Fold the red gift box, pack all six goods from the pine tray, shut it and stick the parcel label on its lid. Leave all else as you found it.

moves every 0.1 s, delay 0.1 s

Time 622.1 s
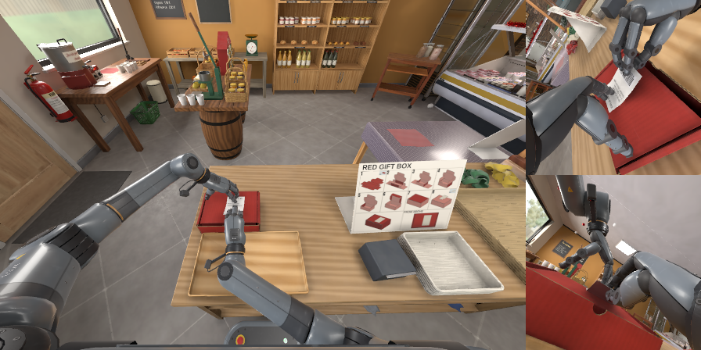C546 R467650343493547588503412547001t517537623i524553626m506555624r486542556e546627244 L453652363489599513401490497096t517513622i529394623m506393625r482393621e397590283 E500546

Ri500503501m500503500
Rm500503500
Ri500503501m500504501
Rm500504501
Ri500503501m500504501 Lm500494499
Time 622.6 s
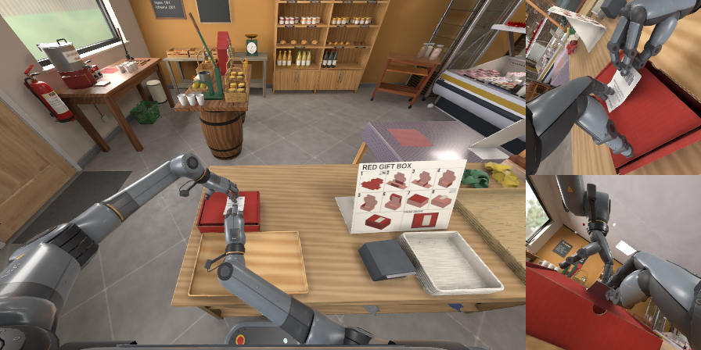C546 R467650343493547588503412547005t517537623i524558627m506560625r486542556e547627244 L453652363489599513401490497096t517513622i529394623m506393625r482393621e397590283 E500546

Ri500503501m500504501
Ri500503500m500504500
Rm500504500
Ri500503500m500504500
R501502503i500503500m500505501 Lm500494500
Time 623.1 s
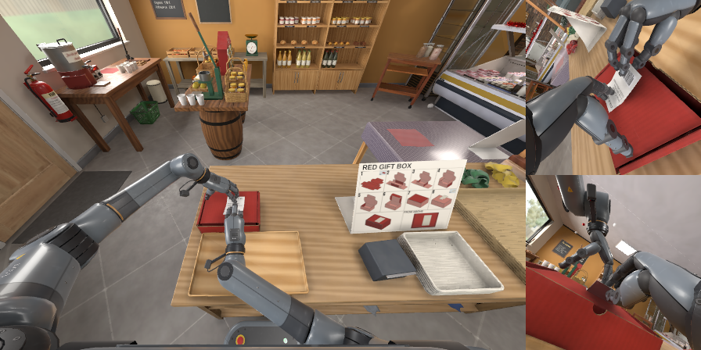C546 R467650343493547588503412547010t517537623i525561627m506566625r486542556e547627244 L453652363489599513401490497096t517513622i529394623m506393624r482393621e397590283 E500546

Ri500503500
Ri500503500
Ri500503500m500501500
Ri500503500
hold
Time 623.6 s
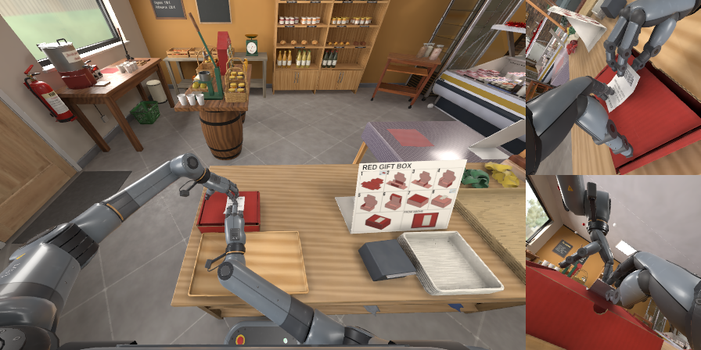C546 R467650344493547588503412547014t517537623i525565627m506570626r486542556e546627244 L453652363489599513401490497096t517513622i529394623m506393624r482393621e397590283 E500546

hold
R500501501
R500501500
hold
R500501499
R500501498
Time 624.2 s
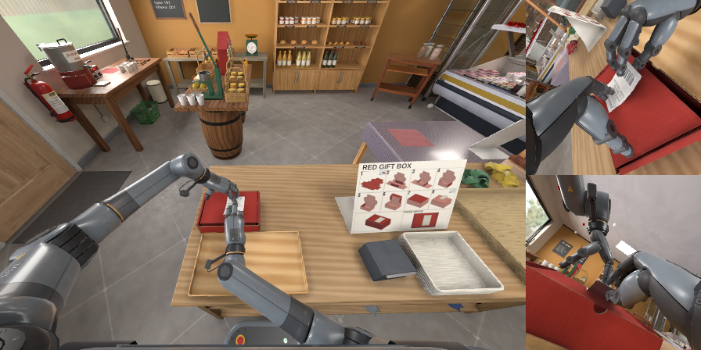C546 R467650343493547588503412547015t517537623i525567627m506570626r486542556e546627244 L453652363489599513401490497096t517513622i529394623m506393624r482393621e397590283 E500546

R501501497
R501500496
R501500495t500501499 Lm500495500
R500500494
R500500493
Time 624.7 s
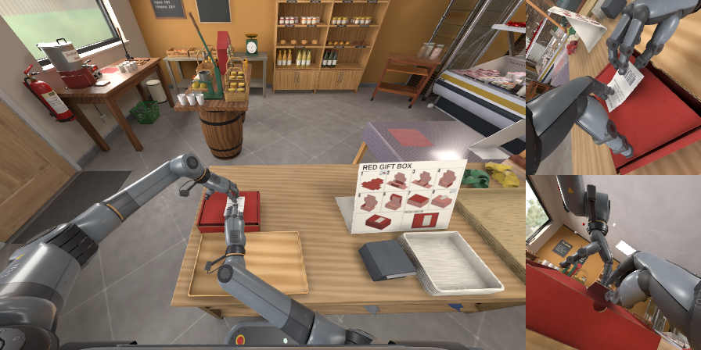C546 R468651342493547588503412547017t517535624i525567627m506570626r486542556e547627242 L453652363490599513401490497096t517513622i529394623m506390624r482393621e397590283 E500546

R499500492
R499500494 Lm500502501
R499500495 Lm500504502
R499499494 L499508500m500505502
R499499494 L498508499m500506502
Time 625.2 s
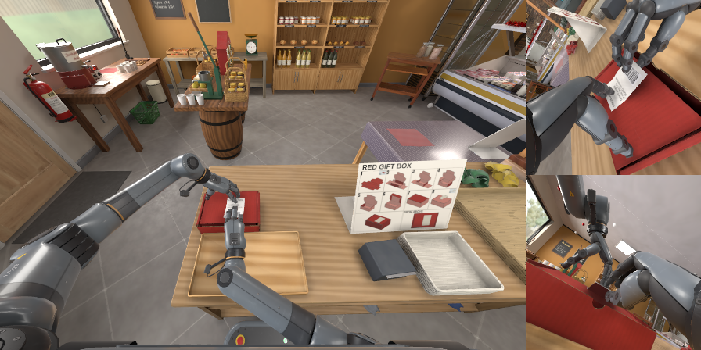C546 R468651339493547588503412547017t516535623i525567627m506570626r486542556e547627241 L453652363490599513401490497096t517513622i529394623m506387623r482393621e397590283 E500546

R499499494 Lm500507502
Lm500509502
L498508499m500509502
Lm500510502
R499500497 Lm500511503
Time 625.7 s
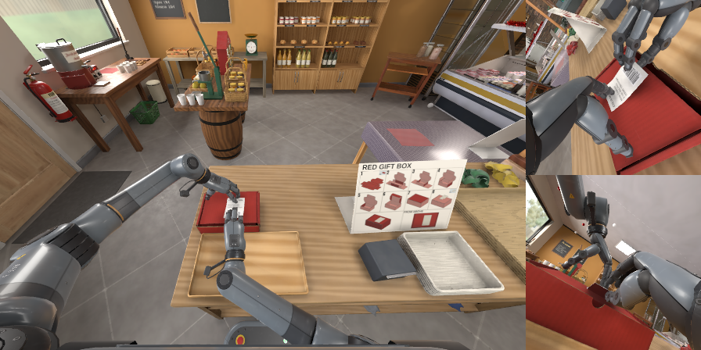C546 R467651338493547588503412547017t517535623i525567627m506570626r486542556e547627240 L453652363490599513401490497096t517513622i529394624m506388623r482393621e396590283 E500546

Lm500512503
hold
Lm500513503
L496509500m500514503
Lm500515503
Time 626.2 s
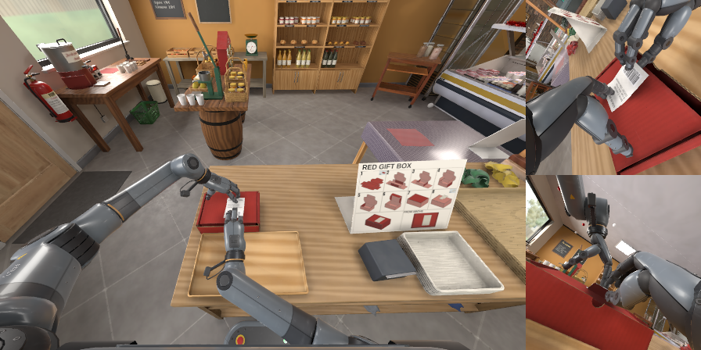C546 R467651338493547588503412547016t517536623i525567627m506570626r486542556e547627240 L453652363490599513401490497096t517513622i529394624m506389624r482393621e396590283 E500546

Lm500515503
hold
Ri500503500m500501500 Lm500514503
Rm500502499
Rm500502499 Lm500514502
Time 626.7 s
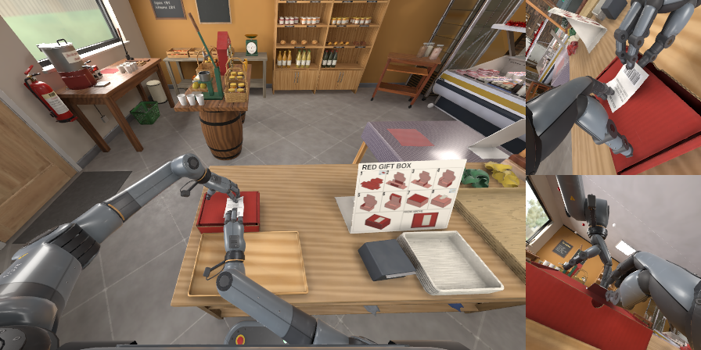C546 R467651338493547588503412547017t517537623i525569627m506571626r486542556e547627240 L453652363490599513400491497096t517513622i529394624m506392624r482393621e397590283 E500546

Ri500503500m500502499 Lm500514502
Lm500514502
Ri500503500
Ri500503500
hold
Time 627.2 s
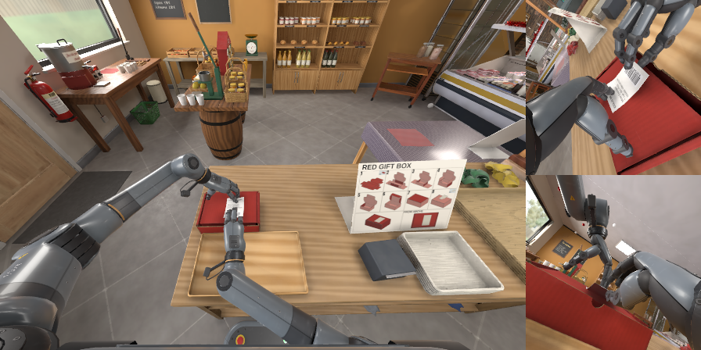C546 R467651338493547588503412547019t517537623i526572627m506573625r486542556e547627240 L453652363490599513401490497096t517513622i529394623m506393624r482393621e396590283 E500546

Ri500503500 Lm500513503
Ri500503500
hold
Ri500503499 L495510499
Lm500512502
hold
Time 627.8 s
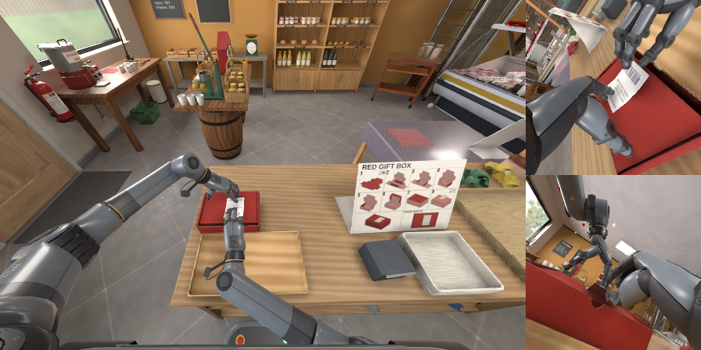C546 R467651338493547588503412547022t517537623i526577627m506573625r486542556e547627240 L454652363490599514400491497096t517513622i529394623m506394625r482393621e396590283 E500546

Ri500499499 Lm500511502
Ri500498499
Ri500497499
Ri500497499
Ri500497499 Lm500510502
Ri500498500
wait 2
R499500502497500500500
R499500502494500499500 Lm500509502
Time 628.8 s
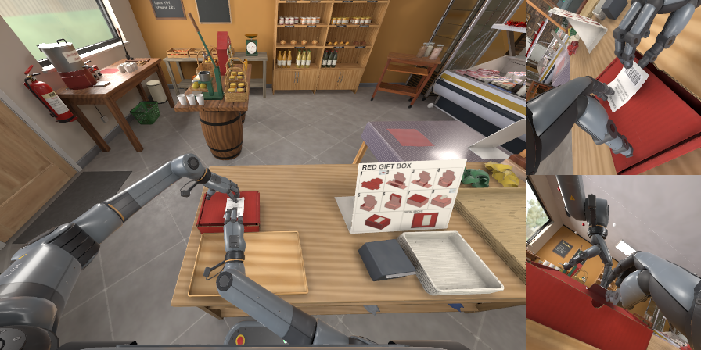C546 R467651338493547588503412547020t517537623i526573625m506573625r486542556e547627240 L454652363490599514400491497096t517513622i529394623m506394625r482393621e396590283 E500546

R499499501492499499500e503501495
R500499501491499499500e503501494
R500500503490500499500
R499500503490500499500
R499499502490499499500e502500499
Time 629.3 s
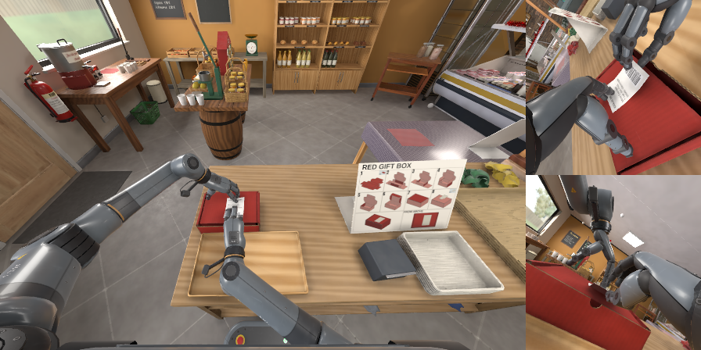C546 R467650338493559580501420560020t517537623i526573625m506573625r486542556e547627236 L453652363490599514400491497096t517513622i529394623m506394625r482393621e396590283 E500546

R499499502490499500500e507500507
R500500503490500500500e506500510
R499500503491500499500e504500508
R498500502493499499500e504500508 Lm500509502
R499500501495499500500e504499507
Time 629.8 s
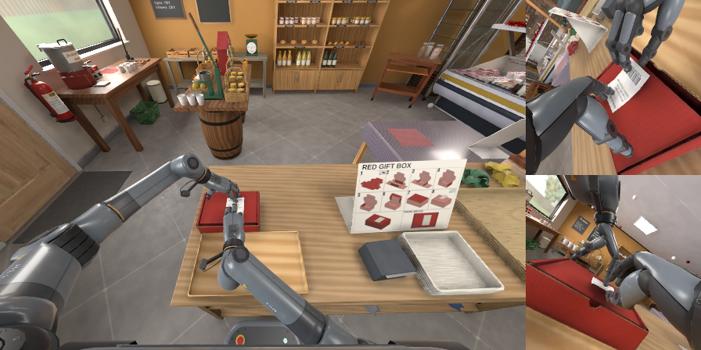C546 R467650338493574567500433574020t517537623i526573625m506573625r486542556e549627240 L453652363490599514400491497096t517513622i529394623m506393625r482393621e396590283 E500546

R500500501497500500500e503499504
Lm500509501
hold
hold
Lm500508502
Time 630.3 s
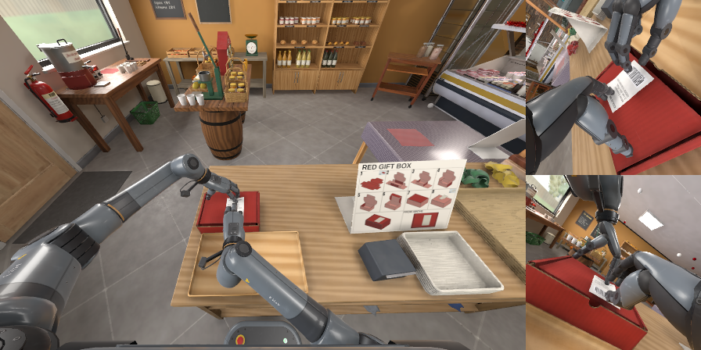C546 R467650338493576565500435576020t517537623i526573625m506573625r486542556e550627241 L453652363490599514401490497096t517513622i529394623m506393624r482393621e396590283 E500546

hold
R498501502
hold
R499501501
Lm500508503
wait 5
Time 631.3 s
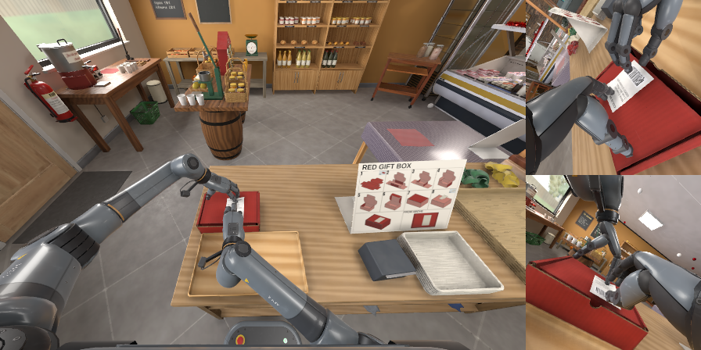C546 R467650338493576565500435576020t517537623i526573625m506573625r486542556e550627241 L453652363490599514401491497096t517513622i529394623m506393625r482393621e396590283 E500546

hold
hold
hold
hold
Lm500508502
hold
hold
hold
hold
hold
Lm500508501
hold
hold
Lm500508502
hold
hold
hold
hold
hold
Lm500508503
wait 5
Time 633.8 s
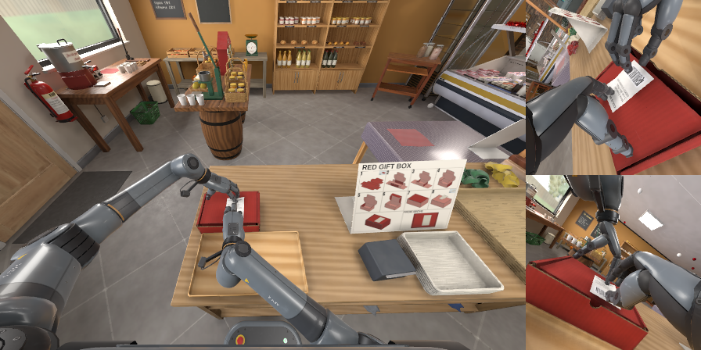C546 R467650338493576565500435576020t517537623i526573625m506573625r486542556e550627241 L453652363490599514401491497096t517513622i529394623m506393625r482393621e396590283 E500546

hold
Lm500508502
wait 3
R500494498501500499500t500487501i500496500m500496500r500498510 L496508499
R502487493502500499500t500482501i500502500m500502500 L496506499
R507484489503499498500t500478501i501508500m500508500 L496503499
R513483487504499498500t500480500i501515500m500515500r500500503 L496500499
R519485485505499498500t500481500i502517500m500517500 L496498499m500507501
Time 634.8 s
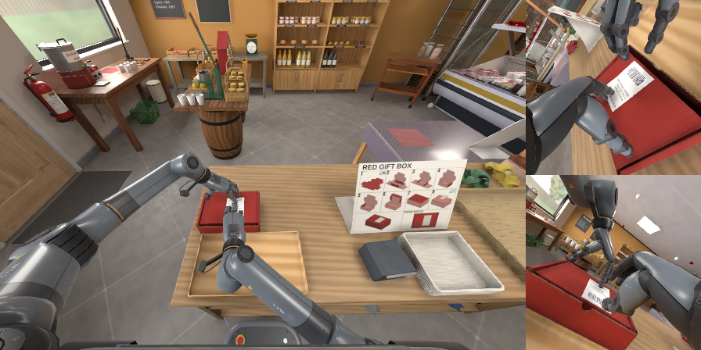C546 R469644334494574567498433574043t517518624i526577625m506577625r487540566e553627238 L453652362489599513401489497096t517513622i529394623m506395626r482393621e396589283 E500546

R522487484505498498500t500482500i502517500m500517500 L497497498m500504500
R524490485504498499500t500482499i502517499m500517499 L499497495500500502500m500500499
R526493487504498499500t500484498i501514499m500516500 L500498493500500502500m500494499
R528495488504497500500i501509498 L499499492499500502500m500493499
R529497489503497500500m500505500 L498500493499500502500
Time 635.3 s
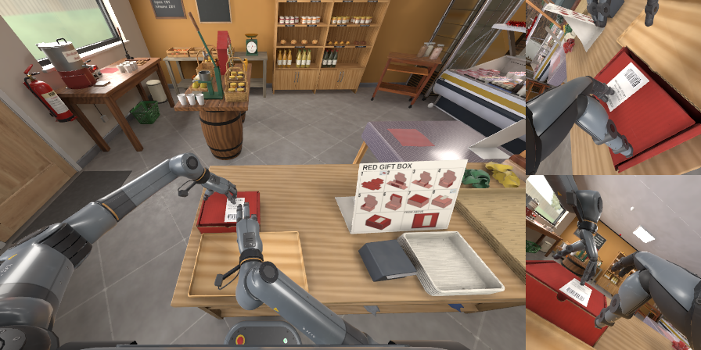C546 R484638325492568573493426567096t517488622i529605624m506606625r487540567e572624229 L451650359485598512401485497096t517513622i529394623m506395625r482393621e394588281 E500546

R528497491503497500500 L500503494
R526497492503497500500 L500505496
R520498494502498501500 L500504497
R515499496 L500504498
R507500498501500500500 L500504498m500499500
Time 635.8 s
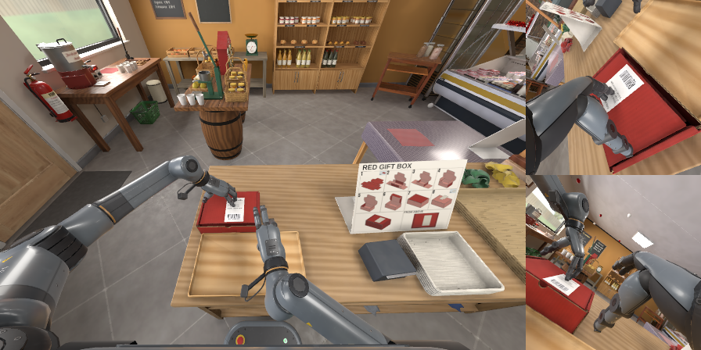C546 R496636321488564575491424564096t517487622i529606623m506607625r487540567e584619225 L451651358485598512401485497096t517513622i529394623m506394625r482393621e393588280 E500546

R502501500
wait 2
Lm500498499
hold
R500500500
R500499499 Lm500498500
hold
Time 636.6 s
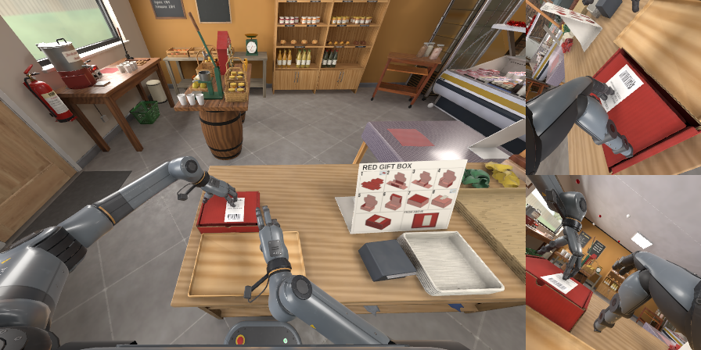C546 R497636321488564576490423563096t517487622i529606623m506607625r487540567e586618224 L451652357485598512401485496096t517513622i529394623m506393624r482393621e393588280 E500546

Lm500498501
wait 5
L500504500m500497500
L500505500
hold
hold
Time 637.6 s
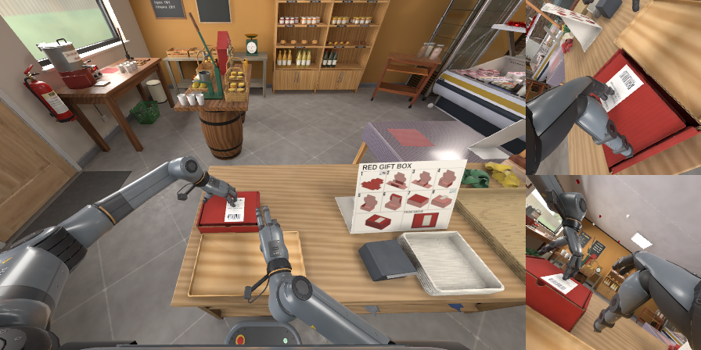C546 R497636321488564576490423563096t517487622i529606623m506607625r487540567e586618224 L451652358486598512401486497096t517513622i529394623m506393625r482393621e393588280 E500546

hold
hold
L500505499
hold
hold
hold
Lm500496500
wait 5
Lm500496499
hold
hold
hold
Lm500496500
hold
hold
hold
hold
L501501499
L501497497
L501494494
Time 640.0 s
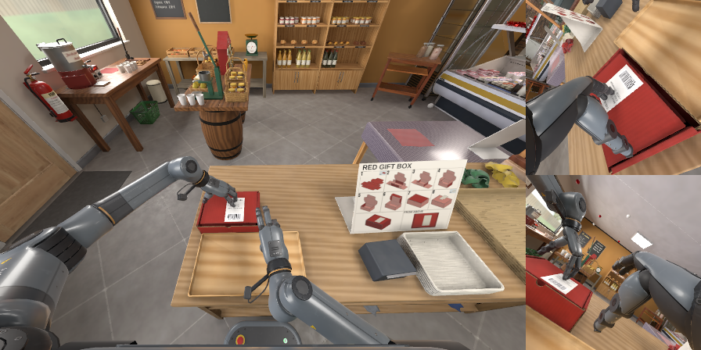C546 R497636321488564576490423563096t517487622i529606623m506607625r487540567e586618224 L452652357485598512401486497096t517513622i529394623m506390624r482393621e393588280 E500546

L502492491500501500500m500502500
L503495487m500503500
L504498485500500499500
L503502487m500502500
L502504490
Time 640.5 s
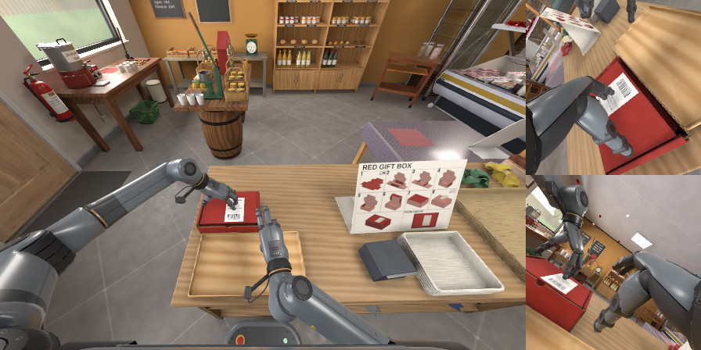C546 R497636321488564576490423563096t517487622i529606623m506607625r487540567e586618224 L453649351486598512401486497096t517513622i529394623m506392624r482393621e389587276 E500546

L501505492
L500505494
L500504497
hold
hold
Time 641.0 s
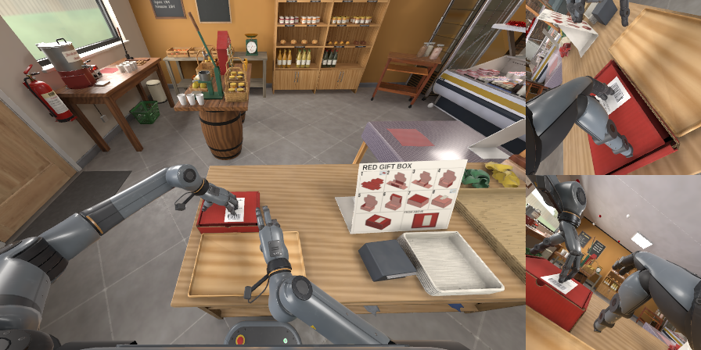C546 R497636321488564576490423563096t517487622i529606623m506607625r487540567e586618224 L453652348486598512401486497096t517513622i529394623m506393624r482393621e388588274 E500546

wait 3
L500501500
L500503500
L500505499
L500505499
hold
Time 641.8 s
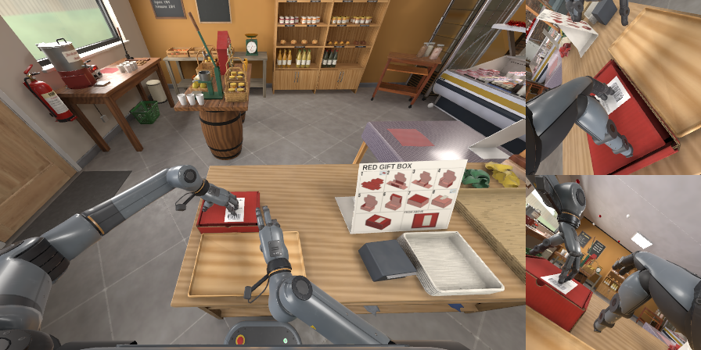C546 R497636321488564576490423563096t517487622i529606623m506607625r487540567e586618224 L453652348486598512401486497096t517513622i529394623m506393624r482393621e388588274 E500546

L499505500m500499501
hold
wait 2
Lm500498501
hold
hold
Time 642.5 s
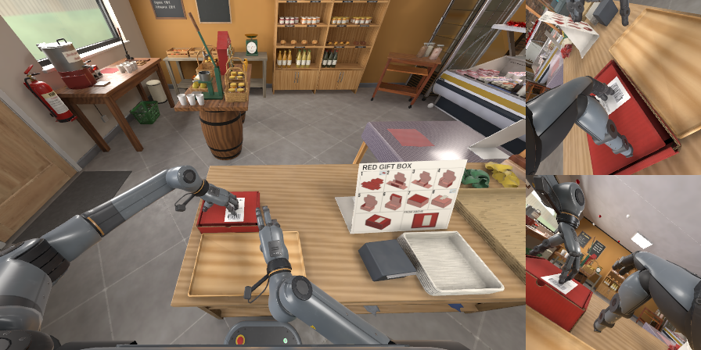C546 R497636321488564576490423563096t517487622i529606623m506607625r487540567e586618224 L454652348488598513401488497096t517513622i529394623m506394625r482393621e388588274 E500546

L499506500
Lm500497500
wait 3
L500505500m500497500
L500502499
L500499498m500496500
L500495495
L500493492
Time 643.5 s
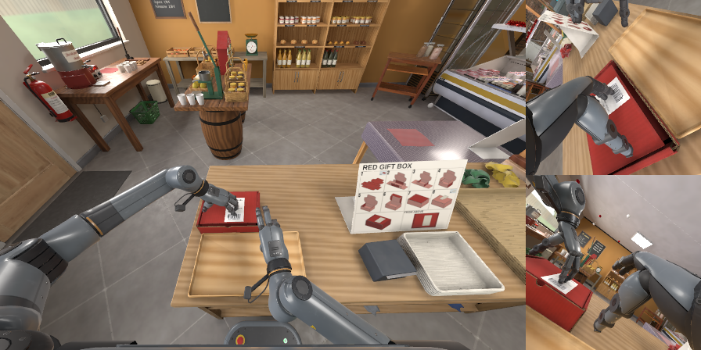C546 R497636321488564576490423563096t517487622i529606623m506607625r487540567e586618223 L453651346486598512401487497096t517513622i529394623m506390625r482393621e387587273 E500546

L500495489m500502500
L500499487
L500503487
L500505490
L500505493500500500500
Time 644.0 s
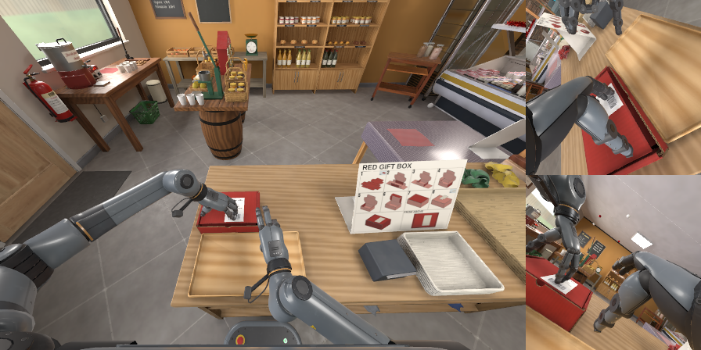C546 R497636321488564576490423563096t517487622i529606623m506607625r487540567e586618224 L454651341486598512401486497096t517513622i529394623m506392625r482393621e385586270 E500546

L501504495
L501502497
hold
Lm500501500
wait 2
Lm500501500
hold
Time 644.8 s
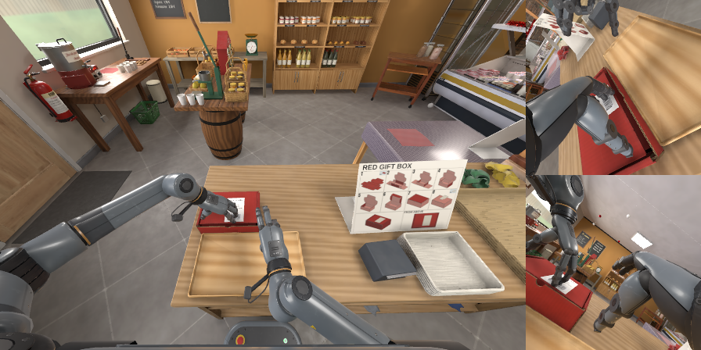C546 R497636321488564576490423563096t517487622i529606623m506607625r487540567e586618224 L454652339486598512401486497096t517513622i529394623m506392624r482393621e384587269 E500546

L499501500
hold
Lm500501500
hold
Lm500502500
hold
L500501500
L500502500
hold
L500503500
Lm500501501
L499504500
Lm500500501
hold
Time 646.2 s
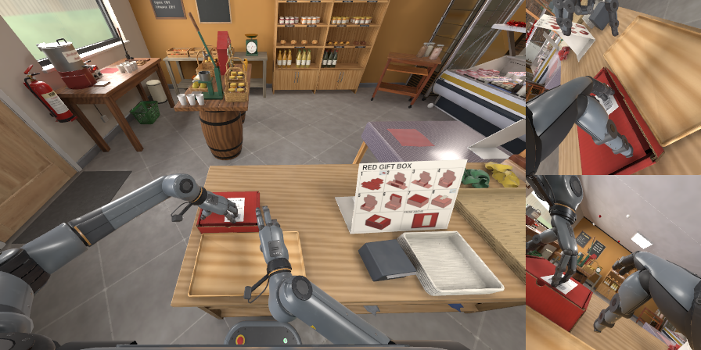C546 R497636321488564576490423563096t517487622i529606623m506607625r487540567e586618224 L454653339487598513401487497096t517513622i529394623m506394624r482393621e384587269 E500546

hold
hold
hold
Lm500499501
hold
hold
hold
hold
hold
hold
Lm500498500
hold
hold
hold
hold
hold
hold
Lm500498500
hold
hold
hold
hold
hold
Lm500497500
hold
hold
hold
hold
hold
Lm500497501
hold
hold
Lm500497500
hold
hold
Lm500497499
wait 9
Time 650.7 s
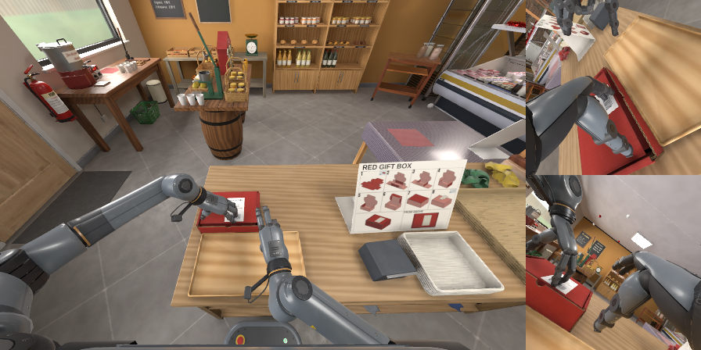C546 R497636321488564576490423563096t517487622i529606623m506607625r487540567e586618224 L454653339487598513401488497096t517513622i529394623m506393624r482393621e384587268 E500546

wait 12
R505498501500498500500 L500492499
R509496501500495500500 L498480497
R513494501500493500500 L489472495499497500500m500501500
R516492501500492500500 L477471490498494498500m500502500
R516491501500492500500 L469472486498493497500
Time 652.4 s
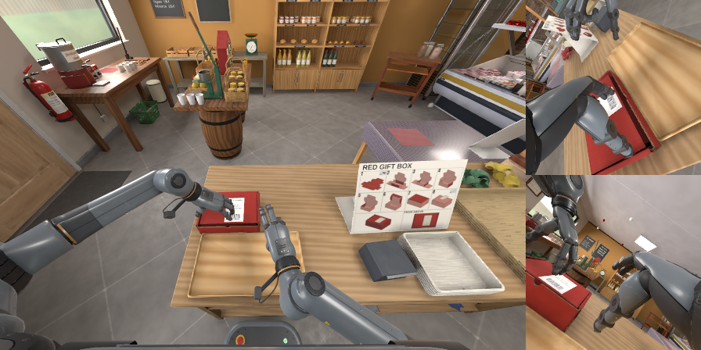C546 R502633321481564574484423562096t517487622i529606623m506607625r487540567e595612225 L448642336487599511401488493096t517513622i529394623m506392624r482393621e378580264 E500546

R515491501500492500500 L467474485498492496500
R515491502500491500500 L466475486497492496500m500501500
R516491502500491500500 L465475486497492496500
R517491502500492500500 L464477486497491496500
R517492501500492500500e519476500 L463480484497491497500
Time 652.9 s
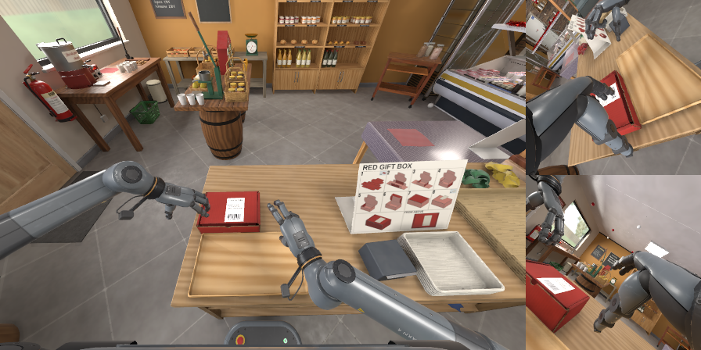C546 R510628321469564570474423559096t517487622i529606623m506607625r487540567e610598229 L429628328494600505403495478096t517513622i529394623m506393624r482393621e370564247 E500546

R515492501500492500500e510484486 L464482484497491497500
R513493500500493500500e504491480 L467484485497492497500e498469475
R511495500500495500500e503492486 L474488488498494497500e500478481
R508496501500496500500e504493494 L482493492498495498500
Re502496497 L490497497
